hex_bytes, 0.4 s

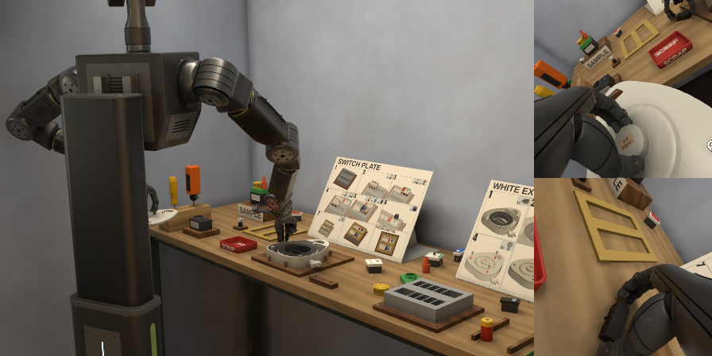R 33 646 2154, 0 100 -1, 23 1 97, 56, tips 12 5 104, 20 73 106, 5 74 105, -8 34 55, -18 33 50. L -395 517 2086, 0 100 0, -62 0 -78, 34, tips 12 -14 104, 21 -59 105, 5 -61 105, -8 -36 47, -18 -35 43. Base. Camera 669, -1 20 98, 100 3 0

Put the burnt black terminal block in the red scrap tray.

8027FA8088008008009057F684D80A8007B1800800794801800800800800800800800800800800800800C34800800800800800800800800800800800800800800800800800800
